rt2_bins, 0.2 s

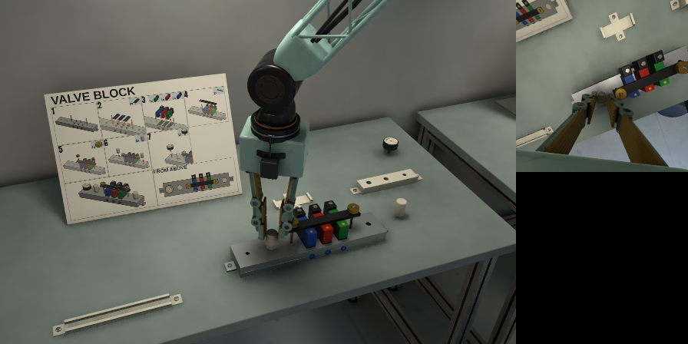R 607 -432 86, 0 0 -100, -85 52 1, 29. Camera 928 338 823, -28 -76 -58, -94 34 1

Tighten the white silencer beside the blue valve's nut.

0 128 128 128 128 128 127 255
